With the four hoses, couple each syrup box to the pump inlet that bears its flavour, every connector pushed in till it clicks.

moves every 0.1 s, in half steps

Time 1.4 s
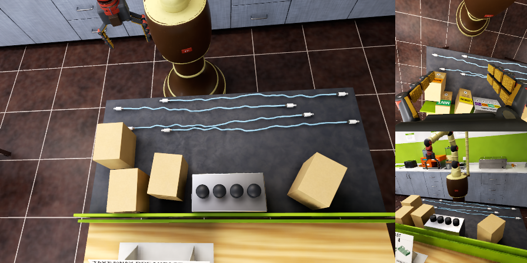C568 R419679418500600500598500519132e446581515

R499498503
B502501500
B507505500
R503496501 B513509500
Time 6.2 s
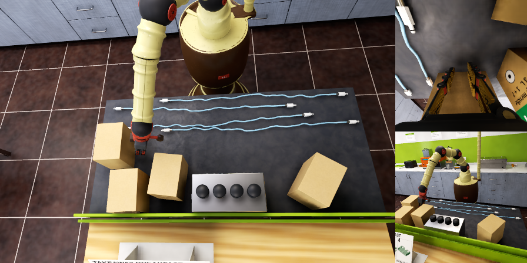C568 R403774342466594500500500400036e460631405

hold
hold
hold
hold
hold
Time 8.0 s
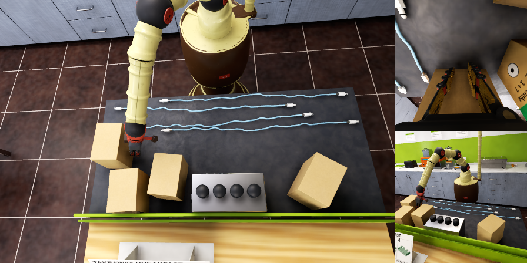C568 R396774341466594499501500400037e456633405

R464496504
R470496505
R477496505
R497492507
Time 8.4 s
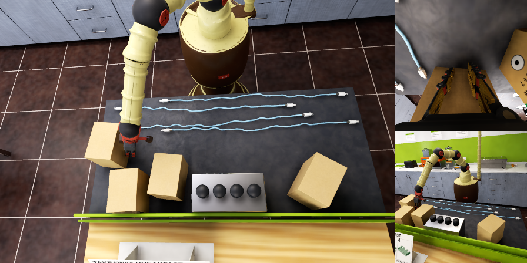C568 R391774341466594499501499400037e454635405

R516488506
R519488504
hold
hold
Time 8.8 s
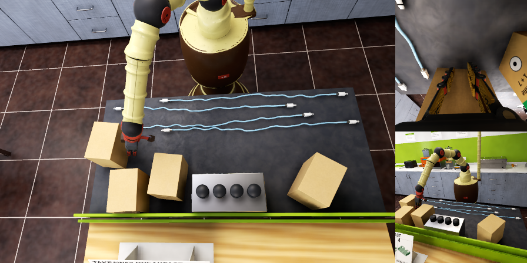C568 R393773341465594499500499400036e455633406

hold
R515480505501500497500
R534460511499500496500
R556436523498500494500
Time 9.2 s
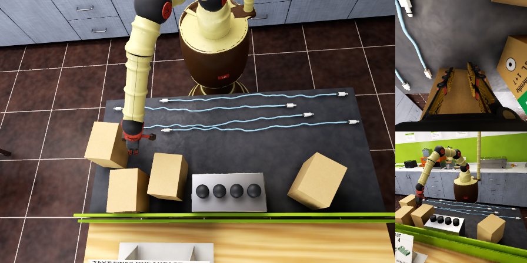C568 R398768342467594499500499400036e457630407

R571430542501500490500
R574436573501502487500
R573456605500504486500
R568478625502504484500
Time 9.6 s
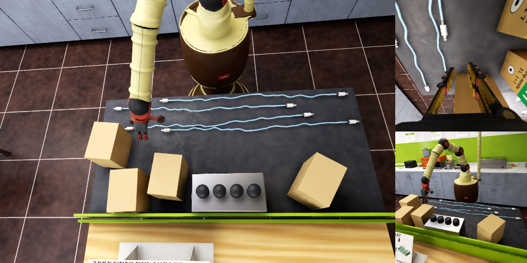C568 R413758358475597499499499400036e465615419

R564490630502504484500
R563494626502504484500
R565494622502504484500
R564496623502504484500
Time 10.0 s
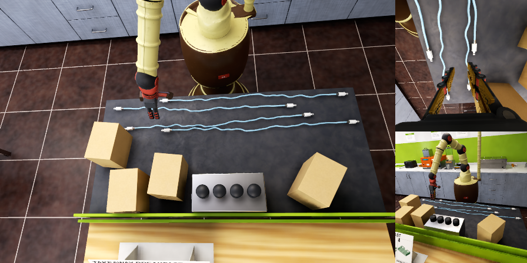C568 R426757383485599499497499400036e469604433

R556502626502504484500
R542514619501504487500
R529524603502502489500
R514526577502500492500
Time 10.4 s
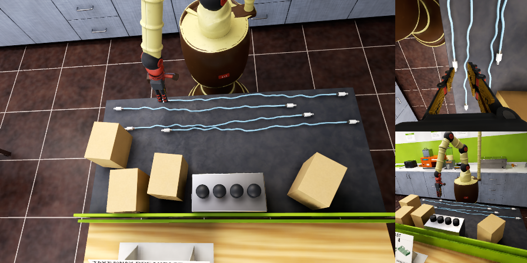C568 R433760406493600500495499400036e471599444

R505518552501500494500
R501508528
hold
hold
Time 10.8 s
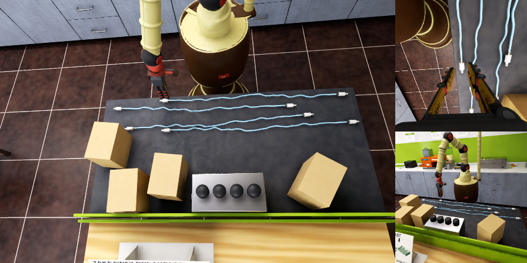C568 R434762410494600500495499400036e469600446

hold
R499520503e480512477
R499546503
R500568500
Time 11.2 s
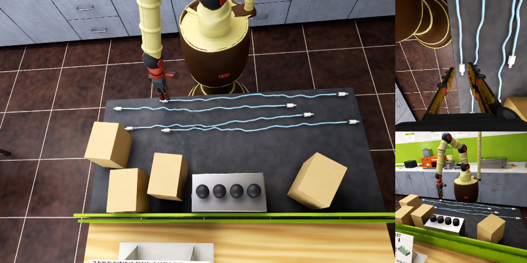C568 R433769410494600500495500400036e465602442

R502576499
R503564501
R502546503
R499522503
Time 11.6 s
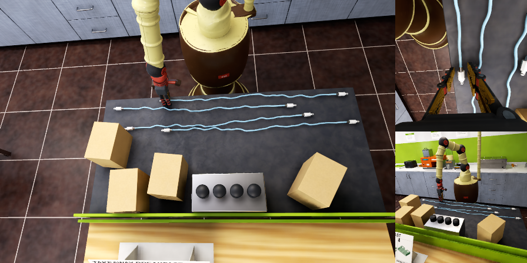C568 R433781410495600500495500400036e459612434

hold
hold
R501502504502500499490
R501502504502500499490
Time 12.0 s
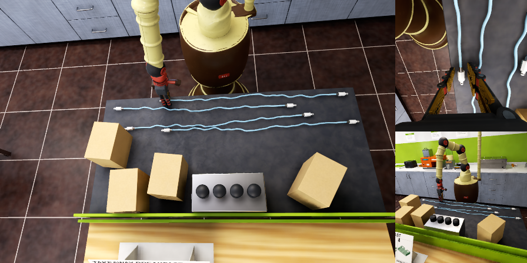C568 R433781410495600499495499400036e458612434

R502502503501500502490
hold
hold
R501504504502498499465
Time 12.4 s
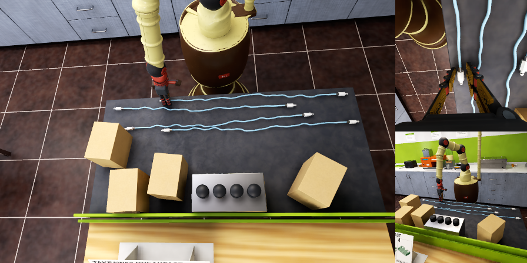C568 R433781409494600499495499400025e458612434

hold
R503502508
hold
hold
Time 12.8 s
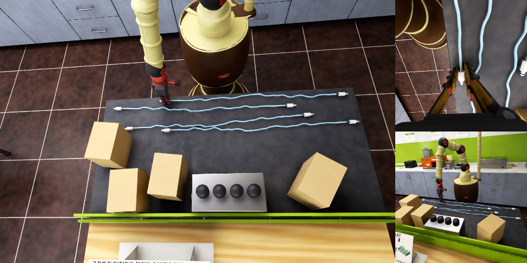C568 R433781409495600499495499400017e458612434

R504490502
R505468497
R505442482501494502500
R507422474500490500500
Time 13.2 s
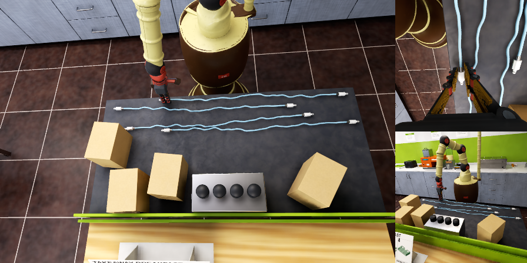C568 R433774407494600500498500400017e461609436

R507424474500486500500
R507440478499488498500
R506464487501492497500
R503484493
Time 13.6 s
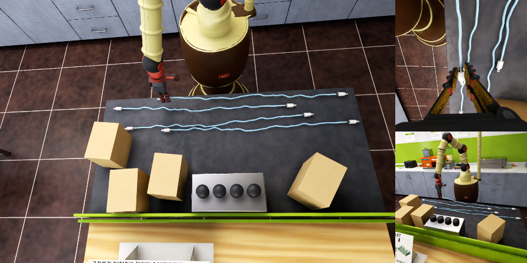C568 R435763403495600500505500400017e467601440

R499494498500498500500
hold
R502496503
hold
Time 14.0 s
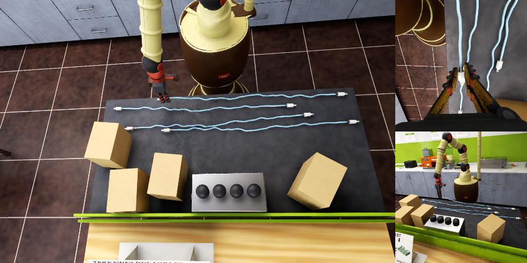C568 R434763403495600500505500400017e468601440

R505486497500496500500
R507466486500488500500
R512440468500476500500
R518418450500462500500
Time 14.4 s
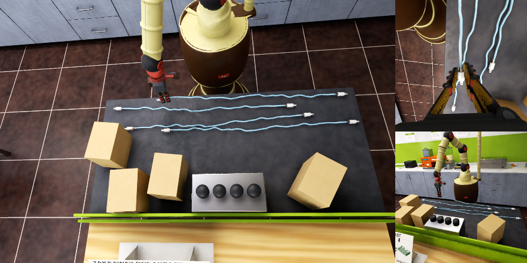C568 R436755398494600499517500402017e471598442

R521408436500450500500
R522406428499442498500
R525426424499440498500
R524456420499438498500
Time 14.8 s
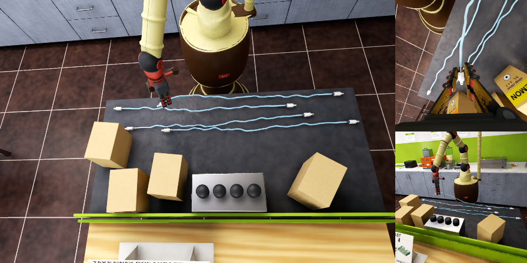C568 R441739383495600497555500416017e479592446

R527496420501436497500
R528532419499436498500
R527568420497438499500
R522598424497440499500
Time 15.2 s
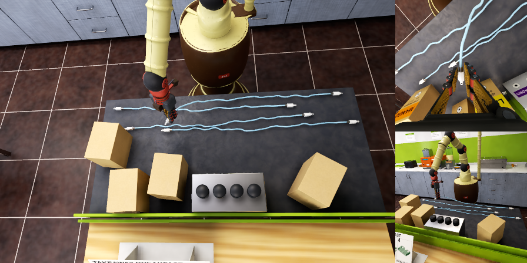C568 R446748366498600496586500449017e477598433

R517612424497444499500
R511610426497448499500
R507584426496458501500
R503548428496470501500
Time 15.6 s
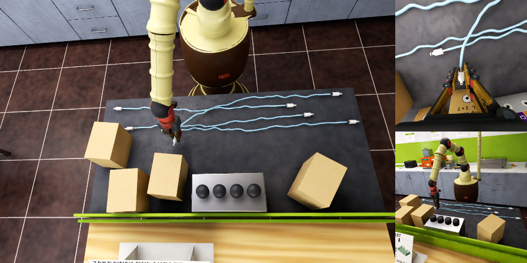C568 R447768350500600495598499480017e472614414

R499516436497484502500
R496502450498492501500
R495498467
hold
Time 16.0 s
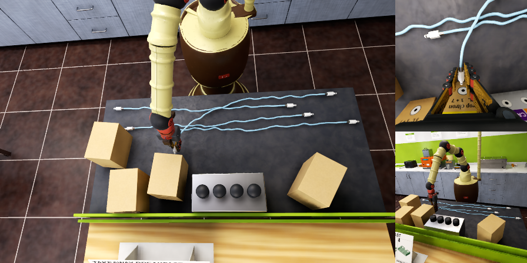C568 R447770340500600495599500485017e472620407

hold
hold
hold
R501498502
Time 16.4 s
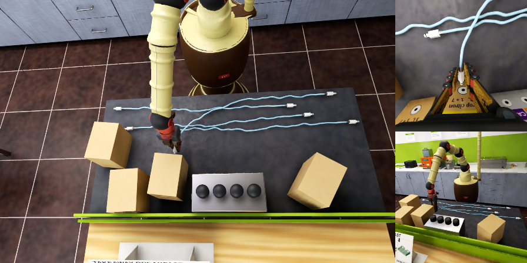C568 R447770340500600494599500485017e472620407

hold
hold
hold
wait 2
R502500489
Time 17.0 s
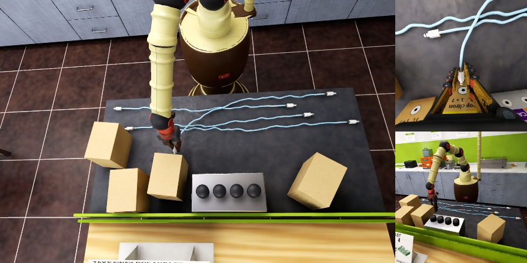C568 R447770340500600494599500485017e472620407

R504502473
R504502466
R503496467
R501496473
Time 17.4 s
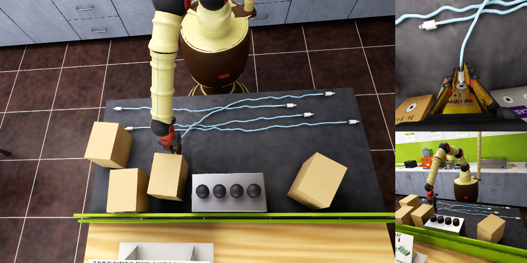C568 R447771334500600495599500485017e472623404

R499494477
R499496479
R497496478
R497494478
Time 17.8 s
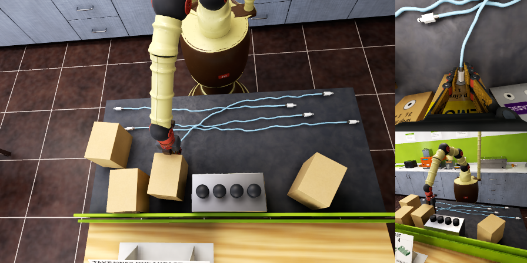C568 R447771331500600496599499485017e472626401

R498492475496498501500
hold
hold
R502494492
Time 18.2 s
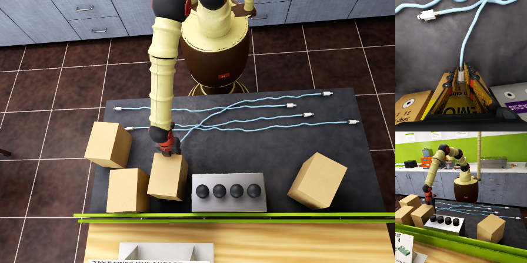C568 R446771329500600496599499485017e471627400

R503494498
R505494504
R505494508
hold
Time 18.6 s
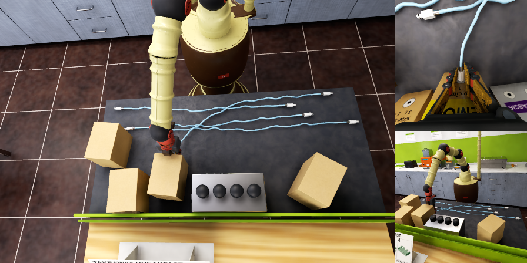C568 R446771329499600494599500485017e472626402

R505494508
hold
hold
R505494508500500500519
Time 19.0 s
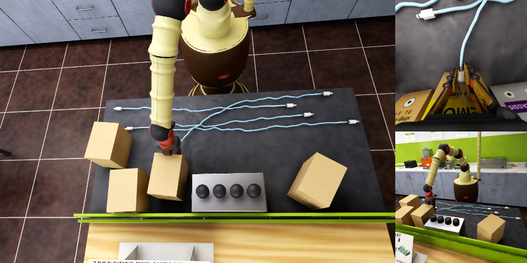C568 R446771330499600494599500485017e472625402

hold
hold
hold
hold
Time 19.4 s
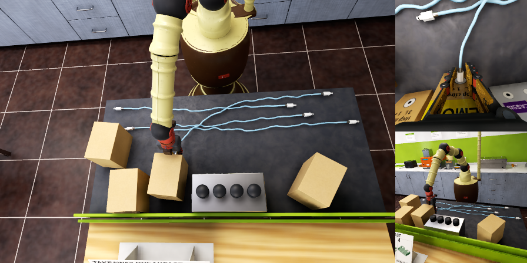C568 R447771330499600494599500485029e472625402

hold
hold
hold
R502484506
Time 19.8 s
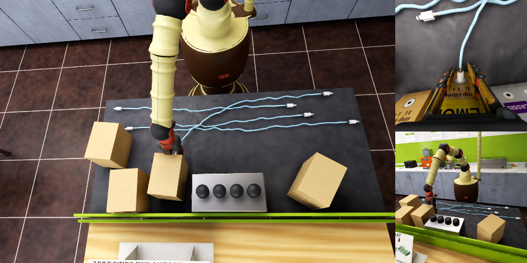C568 R447771330499600494599500485036e472625402

R503464512
R516442521500496500500
R541426533500490500500
R573430543500482500500
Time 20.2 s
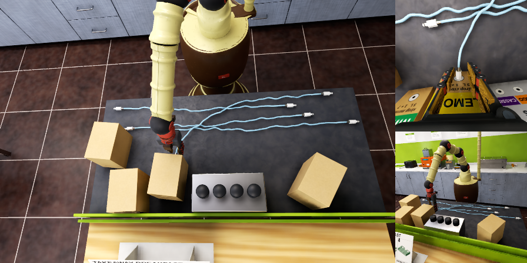C568 R450761334500600494599500488036e475617408

R608450549500472500500
R628472553502466499500
R632478552502466499500
R629478552502466499500
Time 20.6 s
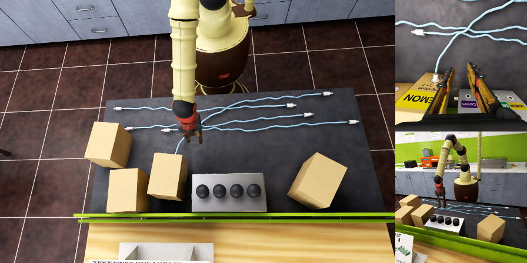C568 R474754344500600494600500510036e488606417

R629474552502464499500
R630476553502464499500
R632482555501464497500
R632490555501464497500
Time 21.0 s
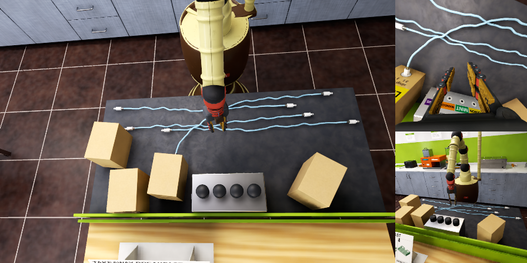C568 R501750354501600494594501534036e501600426

R632494555502464499500
R632496552502464499500
R637496552501464497500
R637498552502464496500
